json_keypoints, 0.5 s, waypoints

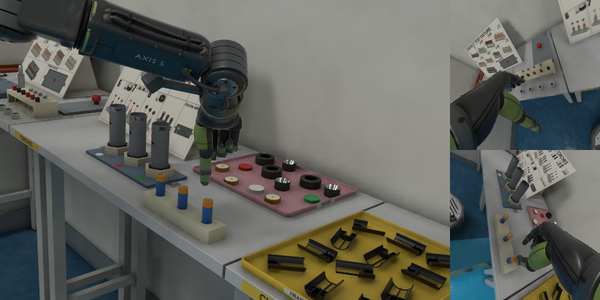R 165 -652 111, 1 1 -100, 87 50 1, 15, tips 15 25 124, 16 68 126, 6 43 74, -10 40 66, -21 39 60. L 389 215 182, 0 -1 -100, -100 0 0, 96, tips 15 12 123, 21 -106 124, 4 -106 125, -13 -107 122, -28 -104 102. Base. Camera -569 -1053 422, 85 43 -31, 47 -88 7
{"right": {"points": [164.6, -652.4, 231.2, 150.1, -660.6, 111.1, 180.9, -642.8, 111.4], "thumb": [15.1, 25.2, 124.2], "index": [15.6, 68.0, 125.7], "middle": [5.8, 43.4, 74.5], "ring": [-10.1, 40.4, 66.0], "little": [-21.5, 39.4, 59.9]}, "left": {"points": [388.4, 215.4, 302.2, 330.8, 214.7, 182.0, 446.8, 214.6, 182.4], "thumb": [15.0, 12.0, 123.1], "index": [21.1, -105.7, 124.2], "middle": [4.0, -106.2, 125.3], "ring": [-12.6, -106.9, 121.5], "little": [-28.1, -104.4, 102.2]}, "base": [0.0, 0.0, 0.000]}

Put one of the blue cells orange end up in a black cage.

{"right": {"points": [153.8, -665.8, 214.0, 138.5, -674.6, 93.9, 169.6, -656.7, 94.0], "thumb": [15.3, 25.0, 124.6], "index": [15.4, 68.3, 125.8], "middle": [5.7, 43.4, 74.5], "ring": [-10.0, 40.5, 66.2], "little": [-21.3, 39.4, 60.0]}, "left": {"points": [388.8, 215.8, 302.0, 331.0, 215.1, 181.9, 447.0, 215.1, 182.1]}}
